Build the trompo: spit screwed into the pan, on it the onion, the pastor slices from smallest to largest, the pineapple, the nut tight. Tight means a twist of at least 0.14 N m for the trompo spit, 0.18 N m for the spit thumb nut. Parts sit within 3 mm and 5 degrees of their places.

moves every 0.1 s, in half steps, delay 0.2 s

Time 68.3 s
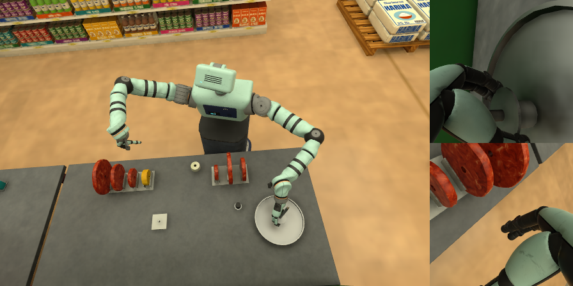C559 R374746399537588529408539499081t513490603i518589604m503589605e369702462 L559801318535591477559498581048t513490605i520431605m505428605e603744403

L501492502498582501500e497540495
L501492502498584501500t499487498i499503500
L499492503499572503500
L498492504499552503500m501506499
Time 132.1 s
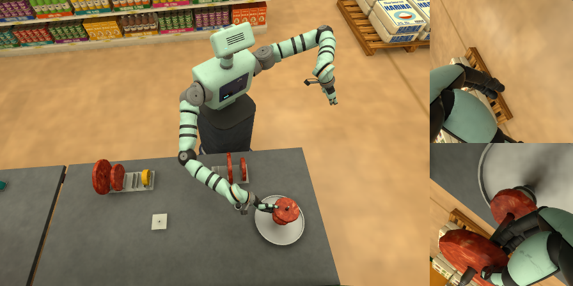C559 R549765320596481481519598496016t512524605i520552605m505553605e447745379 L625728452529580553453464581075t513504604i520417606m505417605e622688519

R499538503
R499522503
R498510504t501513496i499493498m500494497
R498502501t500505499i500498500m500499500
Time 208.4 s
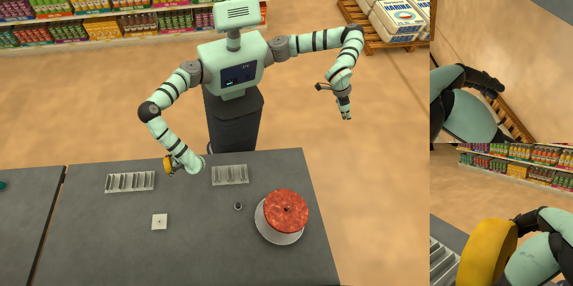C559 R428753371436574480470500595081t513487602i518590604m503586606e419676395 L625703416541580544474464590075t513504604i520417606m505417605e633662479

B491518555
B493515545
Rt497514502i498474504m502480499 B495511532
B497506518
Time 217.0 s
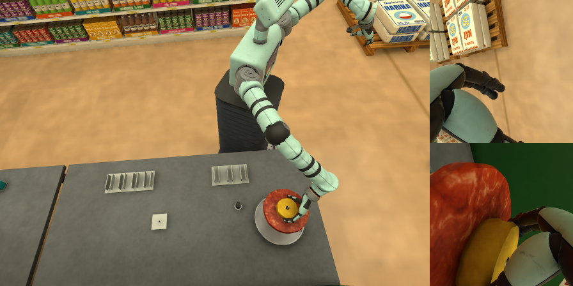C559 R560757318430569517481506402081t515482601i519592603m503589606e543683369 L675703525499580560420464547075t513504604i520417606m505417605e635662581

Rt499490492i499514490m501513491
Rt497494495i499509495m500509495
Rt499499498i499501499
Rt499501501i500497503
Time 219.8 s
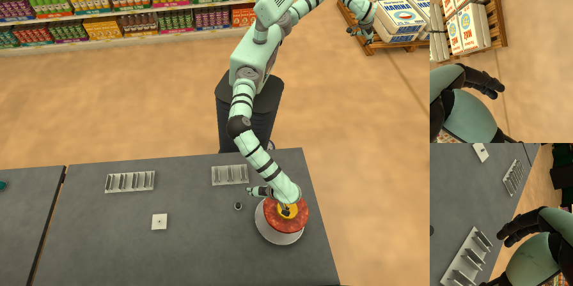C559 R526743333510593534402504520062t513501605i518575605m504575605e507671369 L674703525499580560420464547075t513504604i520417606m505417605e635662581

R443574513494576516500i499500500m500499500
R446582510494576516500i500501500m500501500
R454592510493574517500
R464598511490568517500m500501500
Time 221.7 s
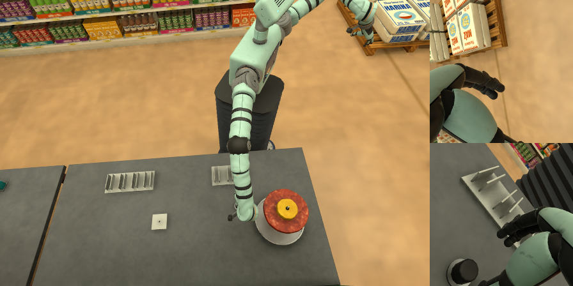C559 R508791336500600500481500598068t513499605i519581606m504578606e507699367 L674703525499580560420464547075t513504604i520417606m505417605e635662581

hold
hold
R499504503498500501500t500502501i500497501m500497500
R499512503t500508501i500492501m500492500
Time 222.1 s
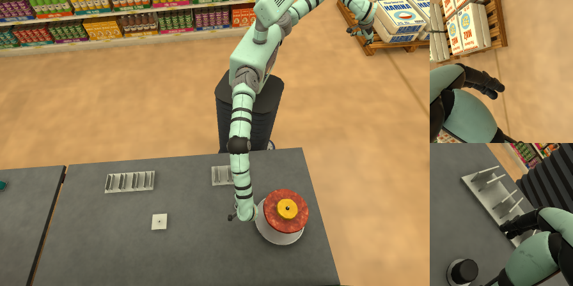C559 R507791336500600500481500598081t513490603i520588605m506589605e507699367 L674703525499580560420464547075t513504604i520417606m505417605e635662581

R499522503t500512501i500488500m500488500
R499534503t500511501m500488500
R498540501t500509500m500495500
R498540501t500505499m500495500
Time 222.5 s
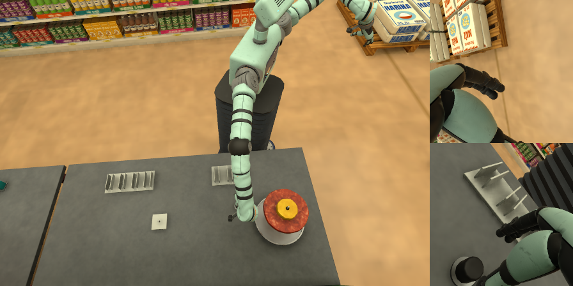C559 R508796336500600500481500598068t513498605i520577607m506580605e508703367 L674703525499580560420464547075t513504604i520417606m505417605e635662581

R499532503t500500499i500499500m500499500
R499524503t500498500i500495500m500495500
R499516503t500500499i500498500m500499500
R499508503t500501500i500499500m500499500
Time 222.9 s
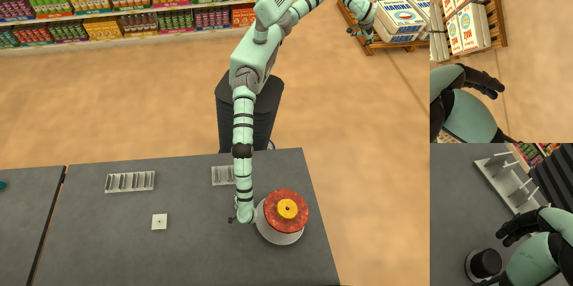C559 R508805336500600500481500598057t513504605i520575605m506574605e512714369 L674703525499580560420464547075t513504604i520417606m505417605e635662581

Rt500508499i500497500m500497499
Rt500499500i500501500m499500500
Rt500501500i500497500m500498500
Rt500504500i500495500m500495500
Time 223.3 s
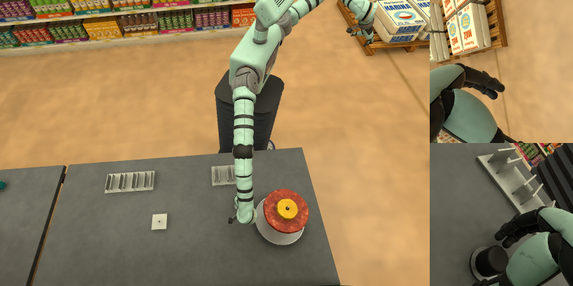C559 R508807336500600500481500598051t513508605i520571605m505571605e513718370 L674703525499580560420464547075t513504604i520417606m505417605e635662581

Rt500504500m500495500
Rt500504500i500495500m500495500
Rt500504500i500495500m500495500
Rt500504500i500495500m500495500
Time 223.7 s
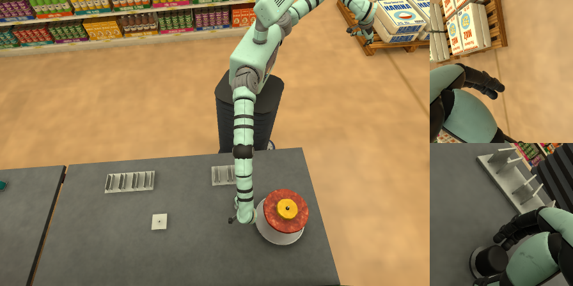C559 R508807336500600500481500598044t513510605i520567605m505567605e513718370 L674703525499580560420464547075t513504604i520417606m505417605e635662581

Rt500504500i500495500m500495500
Rt500504500i500496500m500495500
Rt500505500i500496500m500495500
Rt500505500i500496500m500495500
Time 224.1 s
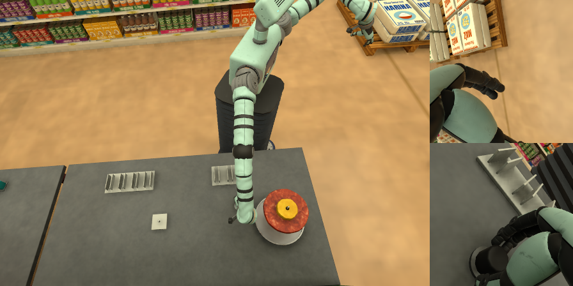C559 R508807336500600500481500598034t513514605i520561605m505561605e513718370 L674703525499580560420464547075t513504604i520417606m505417605e635662581

Rt500505500i500496500m500495500
Rt500501500i500496500m501500500
Rt500502500i500499500m500499500
Rt500508499i500498500m500497499
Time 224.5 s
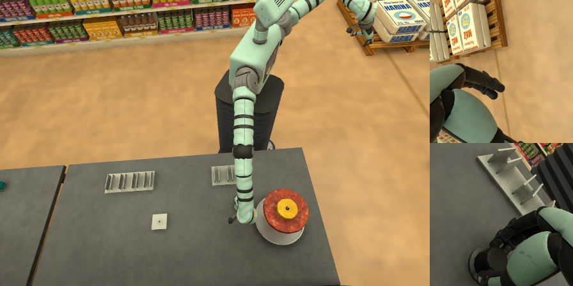C559 R508807336500600500481500598026t513518605i520557605m505556606e513718370 L674703525499580560420464547075t513504604i520417606m505417605e635662581

Rt501513497i499496499m499494498
Rt501511497m500495498
Rt501511497i499494498m500493498
R499492503
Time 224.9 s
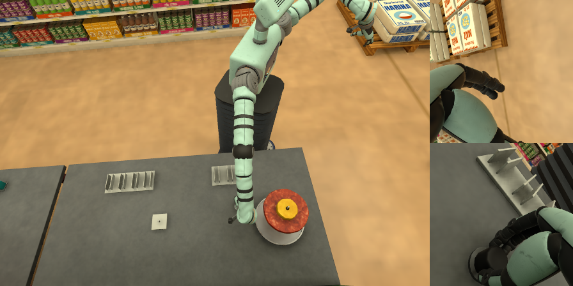C559 R508807336500600500481500598024t513520605i520556606m505556605e513718370 L674703525499580560420464547075t513504604i520417606m505417605e635662581

R499486503
R498474501
R498466501
R499462503
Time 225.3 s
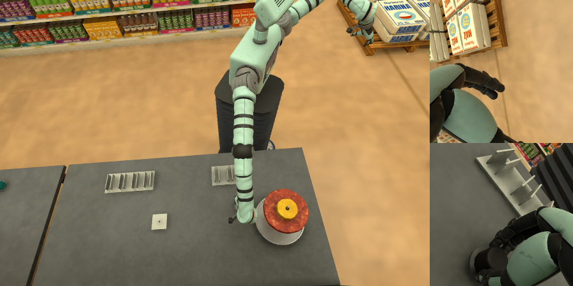C559 R508805336500600500481500598024t513519604i520555605m505556605e512716369 L674703525499580560420464547075t513504604i520417606m505417605e635662581

R498464504
R499472503t501513498
R499482503
R499490503t501513497
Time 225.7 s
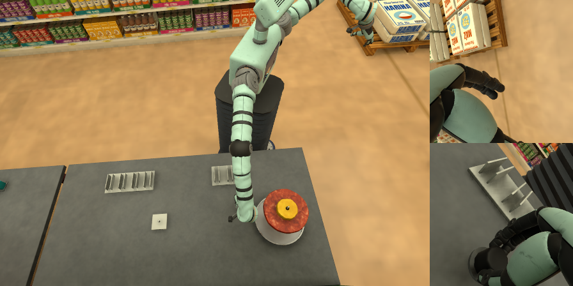C559 R508798336500600500481500598024t513519604i520555605m505555605e510707367 L674703525499580560420464547075t513504604i520417606m505417605e635662581

Ri499494499m500493498
Rt501514497
hold
R498492501i499493498
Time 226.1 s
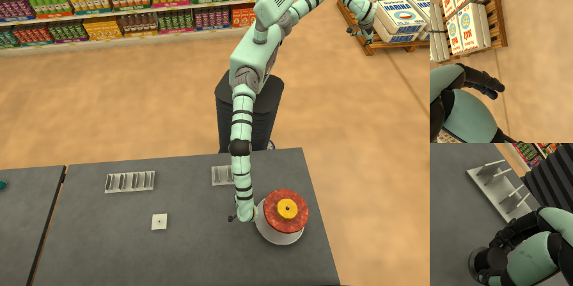C559 R508797336500600500481500598024t513520605i520556605m506556606e509705367 L674703525499580560420464547075t513504604i520417606m505417605e635662581

R493480497500492500500m499492497
R489464491500482500500t501515496
R491436480500464500500e504450495
R497410471500448500500e502430496
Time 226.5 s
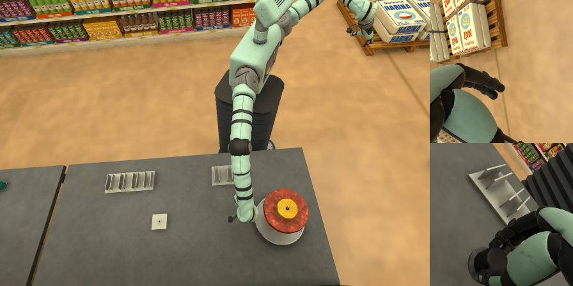C559 R507794335500600500477500597023t513519605i520555605m505555606e509703367 L674703525499580560420464547075t513504604i520417606m505417605e635662581

R512396468500440500500e501424497
R530392470500434500500
R547394473501434502500
R559400473501436502500
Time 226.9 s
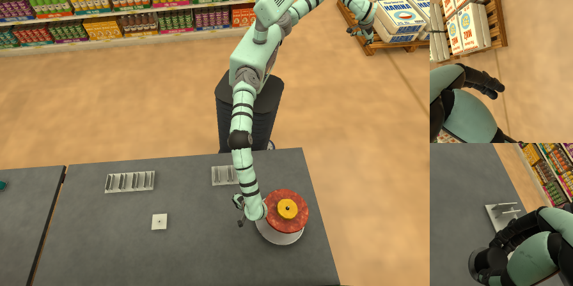C559 R508775328500600500440501580023t513520605i520555605m505555606e508689366 L674703525499580560420464547075t513504604i520417606m505417605e635662581

R569406477500436500500
R577410478500436500500
R584416481498434501500
R589420485498432501500
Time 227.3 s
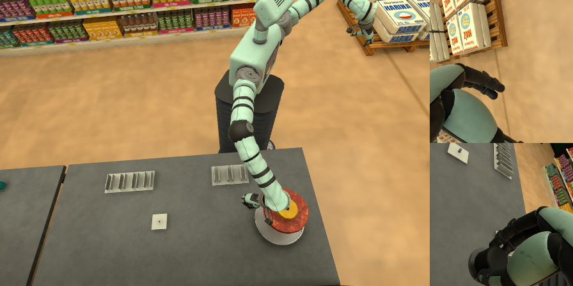C559 R521754322501600500409501542023t513520605i520555605m505555606e509676368 L674703525499580560420464547075t513504604i520417606m505417605e635662581

R593426487500432500500
R592434490500430500500
R586450494498430501500
R578466497498430501500
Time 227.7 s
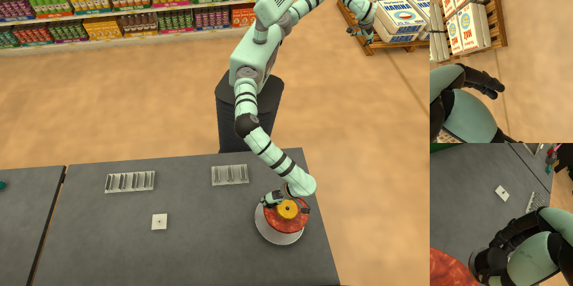C559 R541737318501600500400501492023t513520605i520555605m505555606e514669369 L674703525499580560420464547075t513504604i520417606m505417605e635662581

R560488502500432500500
R541506506500438500500
R522514507499454498500
R506514505499470498500
